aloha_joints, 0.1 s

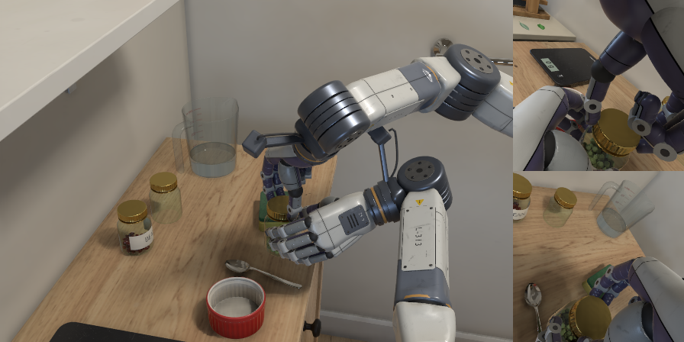R joints 115 -3 -98 56 -100 109 -75, 631 -1 145, 0 0 -100, 59 -81 0, 42, tips 15 17 124, 24 75 125, 6 75 125, -10 40 64, -21 39 57. L joints 82 15 -75 106 17 -111 153, 624 3 107, 78 -36 -52, -42 -91 -1, 51, tips 15 -14 125, 20 -80 125, 4 -80 125, -13 -75 122, -28 -75 109. Torso joints 454. Camera 508 717 656, 19 -83 -53, -97 -22 0
[1.440, 0.255, -1.313, 1.850, 0.295, -1.931, 2.662, 0.53, 0.015, -0.014, 0.125, 0.020, -0.080, 0.125, 0.004, -0.080, 0.125, -0.013, -0.075, 0.122, -0.028, -0.075, 0.109, 2.005, -0.052, -1.704, 0.982, -1.751, 1.902, -1.312, 0.44, 0.015, 0.017, 0.124, 0.024, 0.075, 0.125, 0.006, 0.075, 0.125, -0.010, 0.040, 0.064, -0.021, 0.039, 0.057, 0.454]

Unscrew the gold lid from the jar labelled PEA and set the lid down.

[1.440, 0.254, -1.313, 1.851, 0.295, -1.932, 2.662, 0.38, 0.017, -0.059, 0.110, 0.020, -0.053, 0.119, 0.005, -0.064, 0.121, -0.012, -0.069, 0.120, -0.028, -0.075, 0.109, 2.006, -0.051, -1.703, 0.983, -1.751, 1.902, -1.311, 0.28, 0.019, 0.062, 0.107, 0.021, 0.051, 0.119, 0.005, 0.052, 0.117, -0.010, 0.040, 0.060, -0.020, 0.040, 0.055, 0.454]
